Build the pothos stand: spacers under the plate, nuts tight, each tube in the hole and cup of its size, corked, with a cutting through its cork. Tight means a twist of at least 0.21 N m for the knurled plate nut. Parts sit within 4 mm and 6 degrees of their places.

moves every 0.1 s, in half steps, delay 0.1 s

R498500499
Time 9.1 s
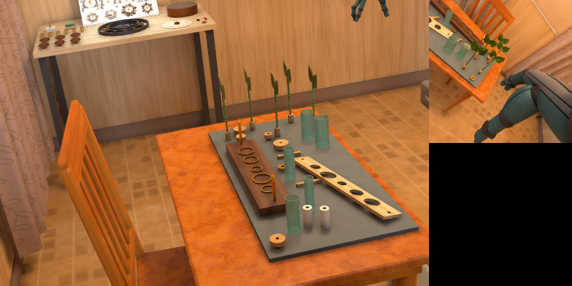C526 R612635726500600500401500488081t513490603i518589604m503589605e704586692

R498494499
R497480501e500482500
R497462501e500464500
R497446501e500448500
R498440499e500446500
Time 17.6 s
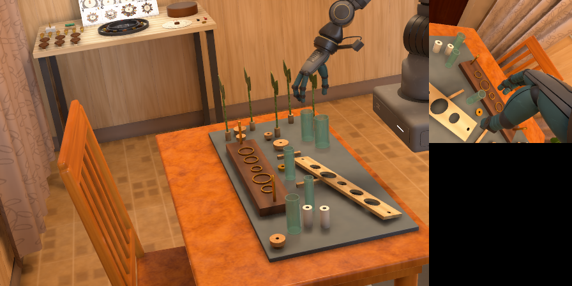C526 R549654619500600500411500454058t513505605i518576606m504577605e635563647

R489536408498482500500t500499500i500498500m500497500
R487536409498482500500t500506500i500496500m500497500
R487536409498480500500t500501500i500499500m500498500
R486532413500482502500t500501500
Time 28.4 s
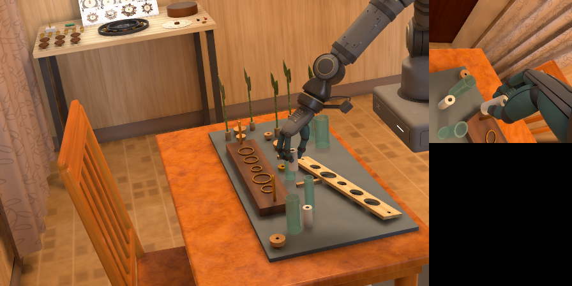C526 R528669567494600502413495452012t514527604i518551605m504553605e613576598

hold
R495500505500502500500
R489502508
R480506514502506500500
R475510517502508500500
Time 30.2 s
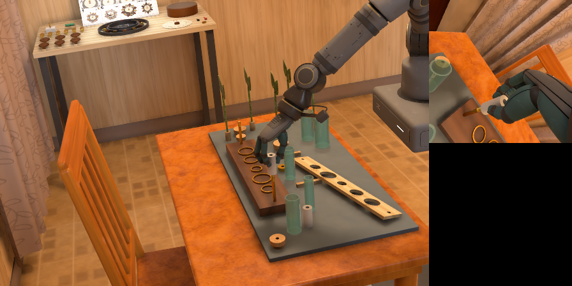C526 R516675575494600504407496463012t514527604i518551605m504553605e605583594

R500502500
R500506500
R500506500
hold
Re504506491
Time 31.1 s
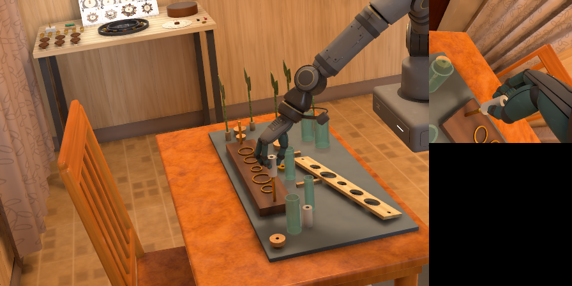C526 R516676574494600504407496463012t514527604i518551605m504553605e605584592

R498500502
hold
R498504502
R498506502
R500510502
R500510502
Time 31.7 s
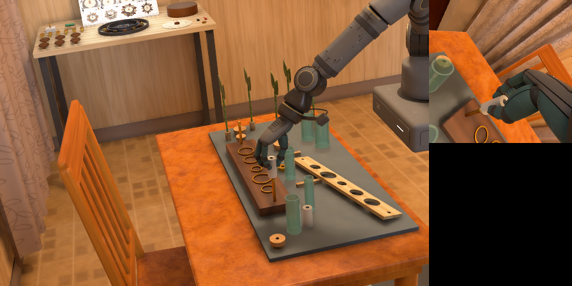C526 R516677574494600504407496463012t514527604i518551605m504553605e605584592

R500510502
R500510500
hold
R498504500
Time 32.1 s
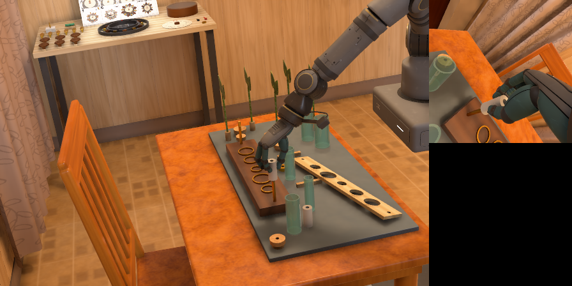C526 R516679574494600504407496463012t514527604i518551605m504553605e604585592

hold
hold
hold
R500500502
R501504504t501517494m500491496
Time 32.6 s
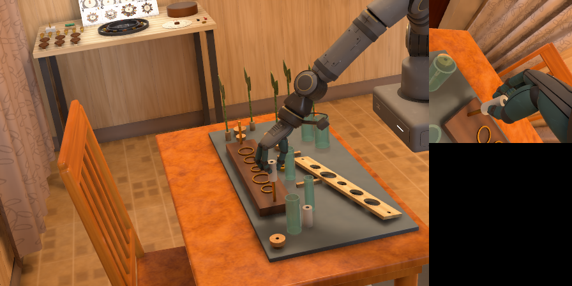C526 R516679574494600504407496463012t514527604i518551605m504553605e603585592

R501508504
R499512504
R499516504
R497518505
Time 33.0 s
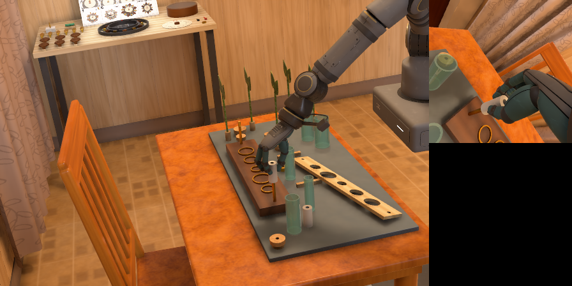C526 R516680574494600504407496463012t514527604i518551605m503553605e603585592

R498522502
R500524502
R500526502
R498524502
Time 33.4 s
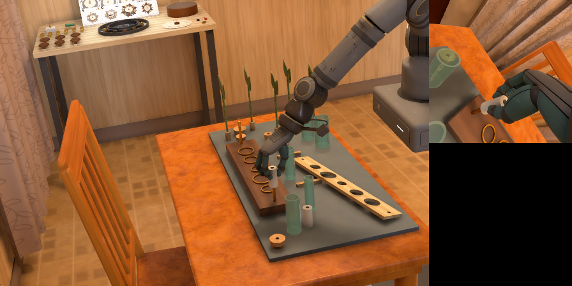C526 R516684574494600504407496463012t514527604i518551605m503553605e602588591

R496526503
R499528504
R499530504
R499528504
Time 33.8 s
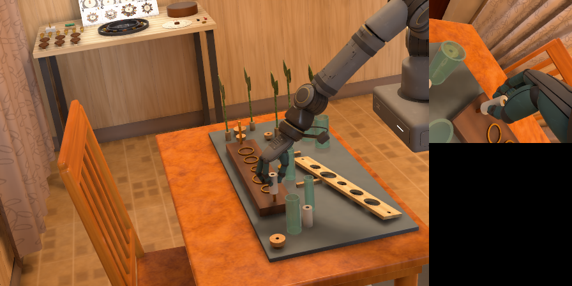C526 R516689574494600504407496463012t514527604i518551605m503553605e601592588

R499524504
R499518504
R501514504t499517494
R499510504
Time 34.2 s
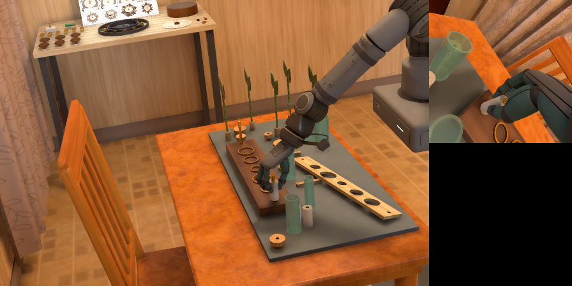C526 R516693574494600504407496463012t514527604i518551605m503553605e601596585

hold
hold
hold
Rt499513496i499493498m501494498
Rt500505499i499498499m500498499
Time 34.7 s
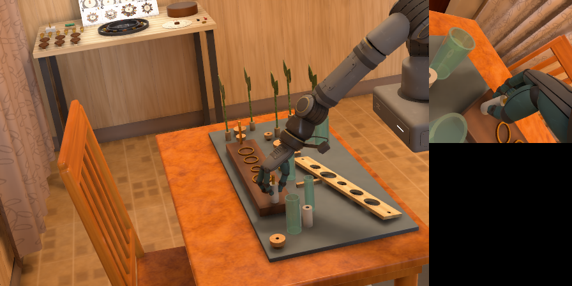C526 R516695574494600504407496463012t514527604i518551605m503553605e601597584

Rt500499500i500501500m500501500
Rt500499500i500501500
Rt499498500i500501500m500502500
Rt499498500i500502500m500502500
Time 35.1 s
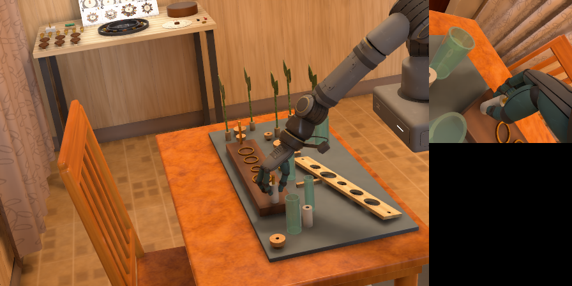C526 R516695575494600504407496463016t515525604i518553605m503554605e601597584

Rt499494500i500506500m500506500
Rt499488500i500513500m500511500
Rt499488500i500512500m500511500
Rt499492500
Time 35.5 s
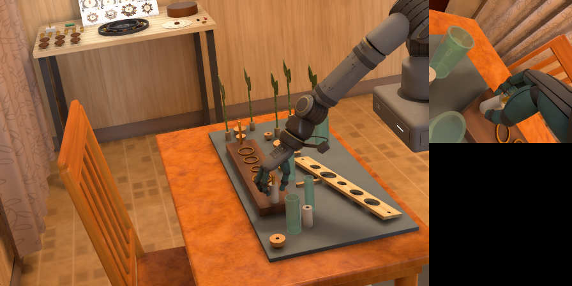C526 R516695575494600504407496463033t513517604i518562605m503563605e601597584

hold
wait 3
R500494502
R500488500
R502478500
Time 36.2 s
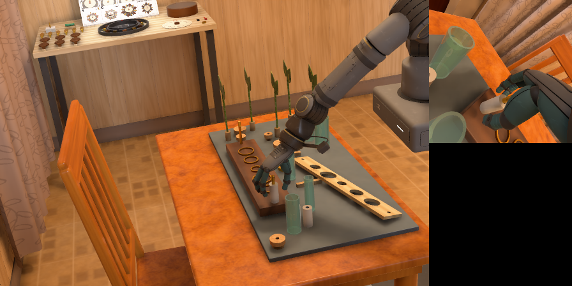C526 R516695575494600504407496463044t513511604i518567605m503568605e601597584

R502466500
R500454502e497452537
R499446504e495444546
R498446502e495446546
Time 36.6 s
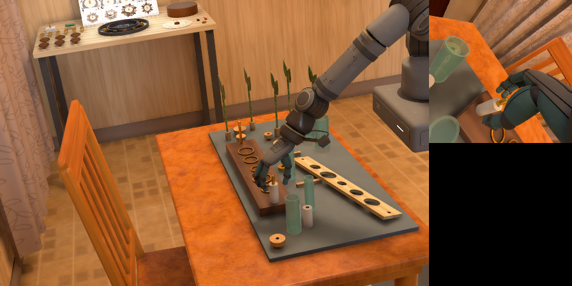C526 R516690574494600504407496463044t513511604i518567605m503568605e601592587

R498450502e499458537
R498462502
R498476502
R500488502
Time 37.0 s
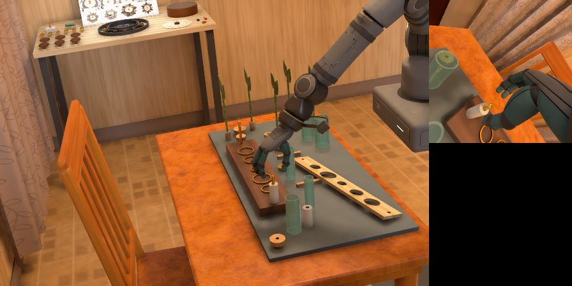C526 R516681575493600504407495463044t513511604i518567605m503568605e601584594

hold
R500498502
hold
hold
R500500500500502500500
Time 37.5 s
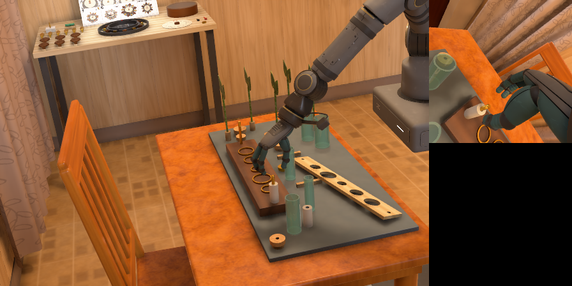C526 R516679575494600504407496463044t513511604i518567605m503568605e602584595

R502500498500506500500
R505500493500512498500
R508500490500520498500
R511498485500528498500
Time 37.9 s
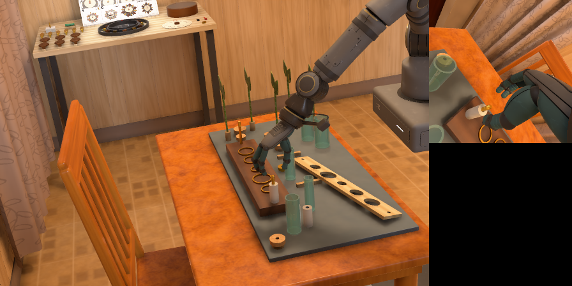C526 R516680574494600504406496467044t513511604i518567605m503568605e603584594

R515498483500534498500
R514496481498538498500
R514496481498540498500
R514496481498542500500
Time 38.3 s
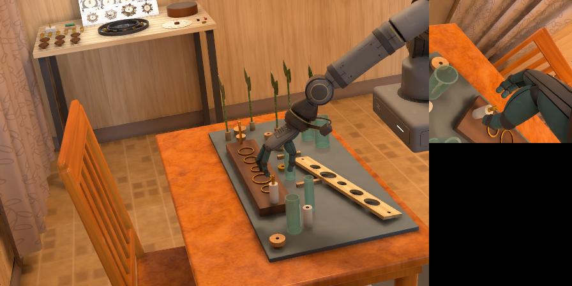C526 R519679571497600504401497486044t513511604i518567605m503568605e613593583

R516498480498542500500
R519500482498542500500
R521500481498542498500
R521498481498542500500
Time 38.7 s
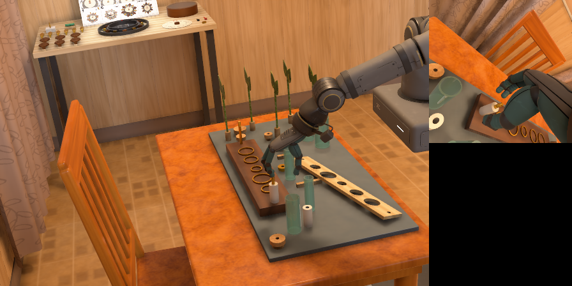C526 R522679567498600504401498511044t513511604i518567605m503568605e622606575

R518496480498542500500
R517496482498542500500
R517498482496542499500
R517498482496542499500e499542494
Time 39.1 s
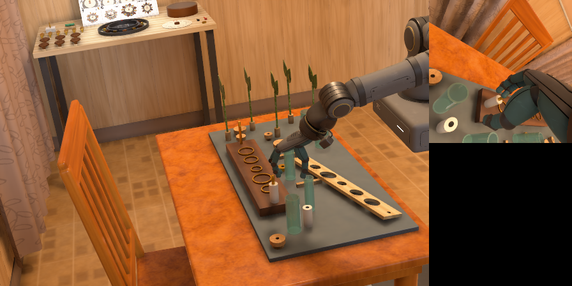C526 R526679564499600503407498536044t513511604i518567605m503568605e627616572

R516500480498542500500
R516498480498540500500
R516500480498540500500
R517502482496536499500
